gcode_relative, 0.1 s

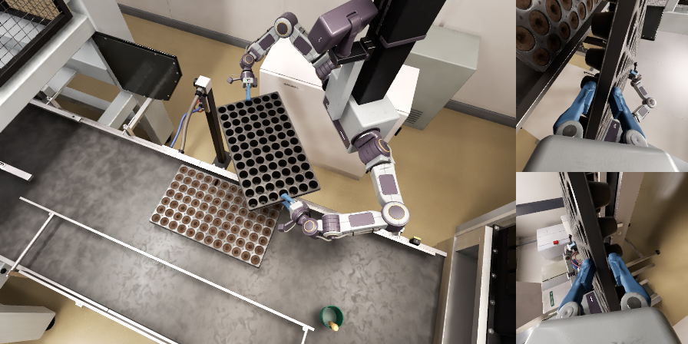R 402 -264 173, 24 89 -39, 0 -41 -91, 19. L 402 263 171, 24 -88 -41, -1 -42 91, 17. Base. Camera 624 623 1266, -13 -42 -90, -96 29 0

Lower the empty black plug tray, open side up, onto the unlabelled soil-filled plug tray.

T1 G91 G1 X0.0 Y0.0 Z0.0 A0.0 B0.0 C0.0 S0.2
T2 G91 G1 X0.0 Y0.0 Z0.0 A0.0 B0.0 C0.0 S0.4
